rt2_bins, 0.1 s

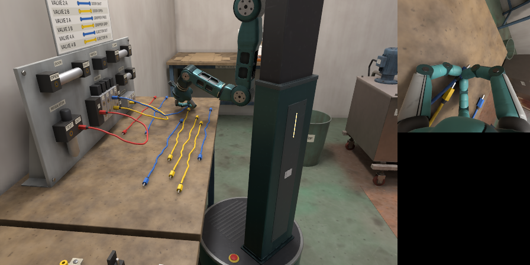R 435 40 820, 34 -57 -75, -55 -76 33, 7, tips 0 -14 139, 4 2 135, -16 9 139. Base. Camera -690 864 1290, 71 -56 -42, -62 -78 -2

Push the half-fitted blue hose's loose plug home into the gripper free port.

0 128 127 132 128 128 128 255 128 128 127 128 128 128 128 128 128 128 128 128
